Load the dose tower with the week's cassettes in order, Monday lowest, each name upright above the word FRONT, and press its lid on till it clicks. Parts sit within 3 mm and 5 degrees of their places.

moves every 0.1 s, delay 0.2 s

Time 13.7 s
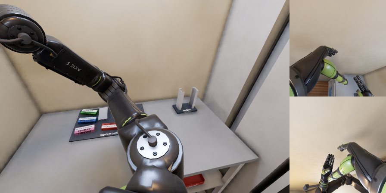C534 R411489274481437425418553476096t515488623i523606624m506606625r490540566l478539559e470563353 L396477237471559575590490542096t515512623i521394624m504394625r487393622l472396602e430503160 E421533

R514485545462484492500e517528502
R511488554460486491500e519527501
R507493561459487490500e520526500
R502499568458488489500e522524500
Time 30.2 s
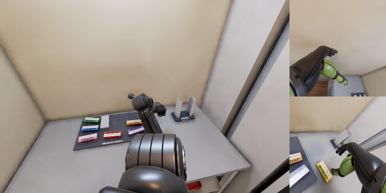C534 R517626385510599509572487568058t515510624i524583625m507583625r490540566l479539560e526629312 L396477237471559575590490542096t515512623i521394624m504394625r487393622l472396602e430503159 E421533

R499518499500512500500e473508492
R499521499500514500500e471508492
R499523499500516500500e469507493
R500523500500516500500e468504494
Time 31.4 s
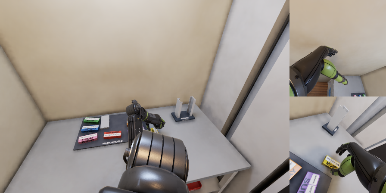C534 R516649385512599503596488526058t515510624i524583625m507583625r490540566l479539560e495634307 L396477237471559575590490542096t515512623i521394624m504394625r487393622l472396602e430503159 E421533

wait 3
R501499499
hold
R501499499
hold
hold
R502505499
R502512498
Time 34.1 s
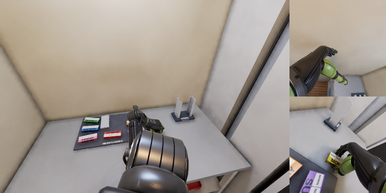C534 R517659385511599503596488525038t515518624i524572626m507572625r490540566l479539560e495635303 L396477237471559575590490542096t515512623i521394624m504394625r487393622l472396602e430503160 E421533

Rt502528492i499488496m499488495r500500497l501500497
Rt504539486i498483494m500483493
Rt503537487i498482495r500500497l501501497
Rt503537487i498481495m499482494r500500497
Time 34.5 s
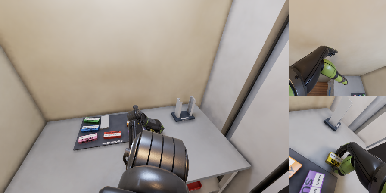C534 R517659385511599503596488525035t515520624i524570625m506570625r490540565l479539558e495635303 L396477237471559575590490542096t515512623i521394624m504394625r487393622l472396602e430503160 E421533

Rr500500497l500500498
Rr500500497l500500498
hold
R500493499r500501497l500501498
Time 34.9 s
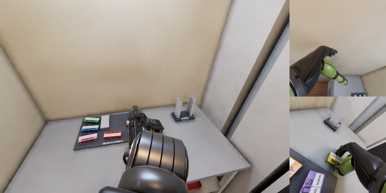C534 R517659385511599503596488525034t515521624i524570625m506570625r490540561l479540555e495635303 L396477237471559575590490542096t515512623i521394624m504394625r487393622l472396602e430503160 E421533

R500484499
R500473499501497499500
R501463499503493499500m500483493r499501498l500501499e507500504
R504456500506488499500e514502501
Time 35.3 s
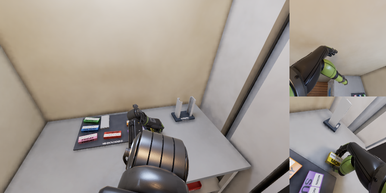C534 R517656385511599503596488525034t515521624i524569625m505570625r490541558l479540553e495634304 L396477237471559575590490542096t515512623i521394624m504394625r487393622l472396602e430503160 E421533

R507452501509483498500e519503498
R511451504511479496500e524502497
R515453508511476495500e530501499
R520459514510475493500e536499502
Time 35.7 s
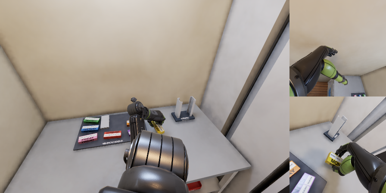C534 R519635386512598517588482544034t515521624i524569625m506570625r490542556l478541552e503635304 L396477236471559575590490542096t515512623i521394624m504394625r487393622l472396602e430503160 E421533

R526467518508475492500e540497502
R531475522505475491500e544493502
R534482524503474490500e548489502
R537486526500474491500e551484505
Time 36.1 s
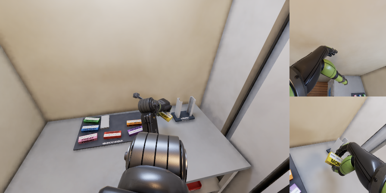C534 R527620392513594533567468567034t515521624i524569625m506570625r490542556l478541552e515634305 L396477237471559575590490542096t515512623i521394624m504394625r487393622l472396602e430503160 E421533

R538489527496475492500
R540489529493475494500
R540490530490475496500t505538486r500501499l500500499
R540490531488476499500
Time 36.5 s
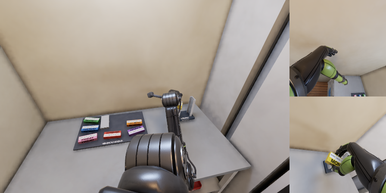C534 R544613406512593535526463589034t515521624i524569625m506570625r490542556l478541552e542623310 L396477237471559575590490542096t515512623i521394624m504394625r487393622l472396602e430503160 E421533

R539493531487479501500
R535498527488482502500
R528505522491486503500
R519511514494490503500
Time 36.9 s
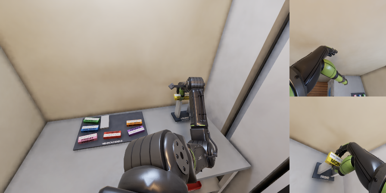C534 R560610419503598520492480598034t516521624i524570625m506570625r490543555l478542551e556603324 L396476236471559575590490542096t515512623i521394624m504394625r487393622l472396602e429503159 E421533

R509513506496495501500
R503511501
R500505499500500500500
hold
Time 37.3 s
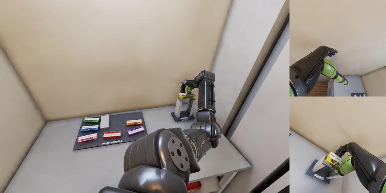C534 R567614424497599512480488597034t516521624i524570625m506570625r490543555l478542551e556597329 L396476236471559575590490542096t515512623i521394624m504394625r487393622l472396602e429503159 E421533

hold
hold
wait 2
R498499498
hold
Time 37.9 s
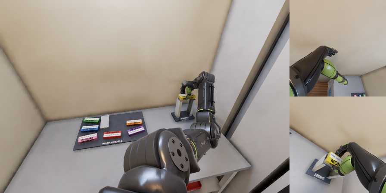C534 R567615424497599512480488597034t516521624i524570625m506570625r490543555l478542551e556597329 L396477236471559575590490542096t515512623i521394624m504394625r487393622l472396602e429503159 E421533

R499499499
hold
hold
hold
R500500500498501499500
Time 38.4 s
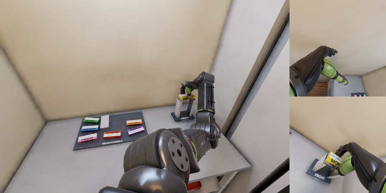C534 R567616424497599512480488597034t516521624i524570625m506570625r490543555l478542551e556598328 L396477236471559575590490542096t515512623i521394624m504394625r487393622l472396602e429503159 E421533

R500501500497501498500
R499502499
R499502499
R499503499
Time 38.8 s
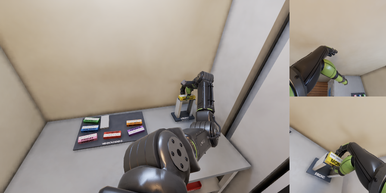C534 R567616424499600509481491598034t516521624i524570625m506570625r490543555l478542551e556597329 L396477236471559575590490542096t515512623i521394624m504394625r487393622l472396602e429503159 E421533

R499503499
R499503499
R499503499
R499504499
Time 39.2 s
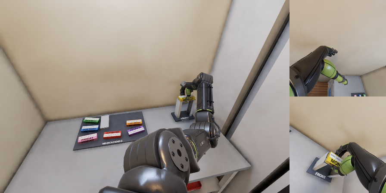C534 R567618424499600509481491598034t516521624i524570625m506570625r490543555l478542551e556598329 L396477236471559575590490542096t515512623i521394624m504394625r487393622l472396602e429503159 E421533

R499503499i497481494
hold
hold
hold
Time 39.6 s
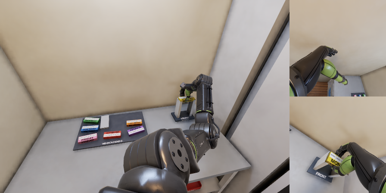C534 R567620424499600509481491598034t516521624i524570625m506570625r490543555l478542551e556598329 L396477236471559575590490542096t515512623i521394624m504394625r487393622l472396602e429503159 E421533

hold
hold
R499498500
R499497500
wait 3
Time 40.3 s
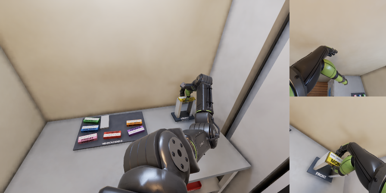C534 R567620425499600509481491598034t515521624i523569625m506570625r490543555l478542551e555598329 L396477236471559575590490542096t515512623i521394624m504394625r487393622l472396602e429503159 E421533

R499506499
R499514498
R499522498
R499527498
R499531498
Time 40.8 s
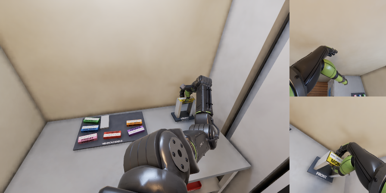C534 R567624424499600509481491598034t516521624i523570625m506570625r490543555l478542551e555601328 L396477236471559575590490542096t515512623i521394624m504394625r487393622l472396602e429503159 E421533

R499533499
R500533499
R500532499t503537487
R500529499
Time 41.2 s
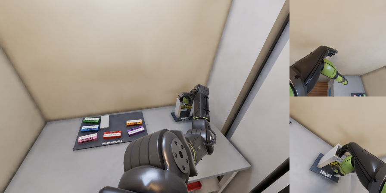C534 R567637424499600509481491598034t516521624i523570625m506570625r490543555l478542551e552604326 L396477236471559575590490542096t515512623i521394624m504394625r487393622l472396602e429503159 E421533

R499525499
R499518499
R499511499
R499505499
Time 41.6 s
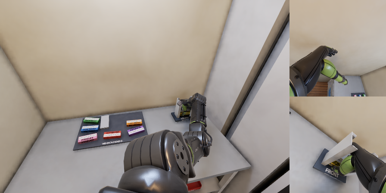C534 R567651424499600509481491598034t515521624i523569625m506570625r490543555l478542551e550607326 L396477236471559575590490542096t515512623i521394624m504394625r487393622l472396602e429503159 E421533

hold
hold
hold
R500499499t502529492i498485496m500487496
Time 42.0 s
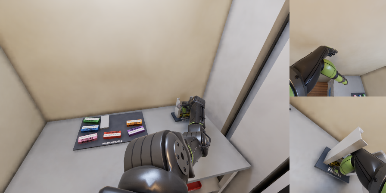C534 R567654424499600509481491598034t515521624i523569625m506570625r490543555l478542551e549608326 L396477236471559575590490542096t515512623i521394624m504394625r487393622l472396602e430503159 E421533

Rt501510498i499495499m500496499
R500498499t500499500i500501500m500501500
R500496499t500497500i500503500m500503500
R500488499t500496500i500505500m500505500
R499478499t500489500i500514500m500514500r500500503l501499504
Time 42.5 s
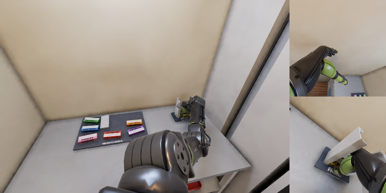C534 R567654424499600509481491598038t515518624i523571625m506571625r490543555l478542551e549608326 L396477236471559575590490542096t515512623i521394624m504394625r487393622l472396602e430503159 E421533

R499467499t500491500i501511500m500510500r500499504l500499503
R499457499t500495500i501506500r500498507l501498505
R498449499t499500500r500499503l500499503
R498446499t500501500r500500502
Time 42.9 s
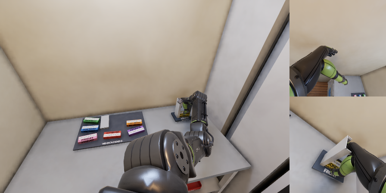C534 R567643424499600509481491598059t515509624i524583626m506583625r490542559l478540554e551606326 L396476236471559575590490542096t515512623i521394624m504394625r487393622l472396602e429503159 E421533

R499445499r500500502l500500502e507481510
R496447499
R481458495502500499500r500500502l501500502
R464473491505501498500r500500502l501500502
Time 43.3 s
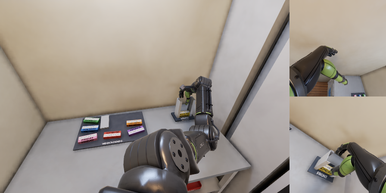C534 R567620424499600510481490598059t515510624i524583626m506583625r490541563l478539557e555600328 L396477236471559575590490542096t515512623i521394624m504394625r487393622l472396602e429503159 E421533

R454488488506501498500
R448499488507500499500
R447505488508500500500r500499501
R448507488508500500500
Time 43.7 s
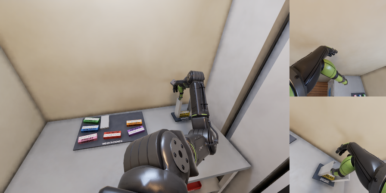C534 R551610421502598517482483597059t515510624i524583626m506583625r490541565l479539559e555603325 L396477236471559575590490542096t515512623i521394624m504394625r487393622l472396602e429503159 E421533

R448508487508500500500
R448508487508500501500
R448508487507500502500
R448508487506500503500
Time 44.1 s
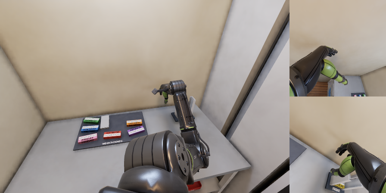C534 R528614416503595530482471594059t515510624i524583626m506583625r490540566l479539559e548615319 L396477236471559575590490542096t515512623i521394624m504394625r487393622l472396602e430503159 E421533

R449507488505501504500
R449506488504501504500
R449506488503500504500
R450506488502500504500
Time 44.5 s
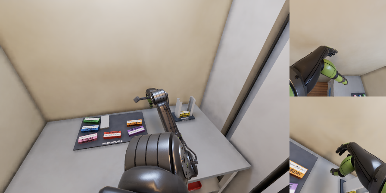C534 R502618411498592539485462591059t515510624i524583626m506583625r490540566l479539559e535626314 L396477236471559575590490542096t515512623i521394624m504394625r487393622l472396602e430503159 E421533

R450507488500500504500
R449507488499500504500
R449507489498500504500
R449507489497500503500e469504504
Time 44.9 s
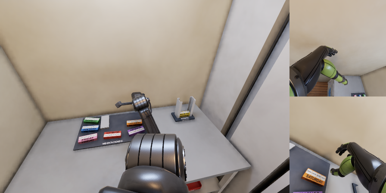C534 R482621407494591540487460591059t515510624i524583626m506583625r490540566l479539559e525629313 L396477236471559575590490542096t515512623i521394624m504394625r487393622l472396602e430503159 E421533

R449506489496500503500e468502506
R449505489495500502500e465500506
R448505489495500501500e462497506
R448506489494500500500e461495505
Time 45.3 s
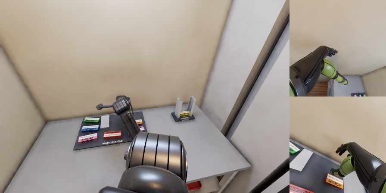C534 R459624402490593535490464593059t515510624i524583626m506583625r490540566l479539559e511631314 L396477237471559575590490542096t515512623i521394624m504394625r487393622l472396602e430503160 E421533

R449507488493501500500e460493505
R449507488493501499500
R449507489493500498500
R450509490493500497500
